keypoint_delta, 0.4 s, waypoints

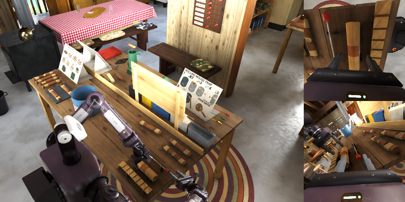R 121 1235 825, -60 18 78, 76 43 49, 50. L -73 1234 899, 11 99 11, -80 16 -58, 76. Base. Camera 1339, -1 63 78, 100 1 0

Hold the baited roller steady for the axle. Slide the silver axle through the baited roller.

R495505524492559469489501494 L502508502509501495496499510 B500500500
